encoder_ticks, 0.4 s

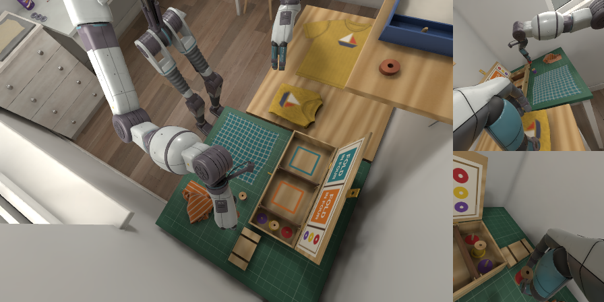R joints 45 32 -11 91 4 -93 55, 768 -473 912, 0 1 -100, 62 -79 -1, 11, tips 22 37 153, 23 81 154, 9 55 79. L joints 51 46 -40 125 64 -70 -3, 564 82 1003, 4 -7 -100, -50 86 -9, 56, tips 21 -20 153, 30 -96 155, 6 -96 154. Torso joints 525. Base. Camera 878 -437 1666, -34 16 -93, 76 62 -17
2556,2407,1919,3082,2098,988,2678,11,22,37,153,23,81,154,9,55,79,2630,2571,1592,3465,2779,1252,2012,56,21,-20,153,30,-96,155,6,-96,154,525,0,0,2048

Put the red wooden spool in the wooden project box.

2682,2348,1857,2904,2105,1095,2593,0,23,48,151,25,71,152,9,55,79,2630,2571,1592,3465,2780,1253,2011,56,21,-20,153,30,-95,155,6,-96,155,525,0,0,2048
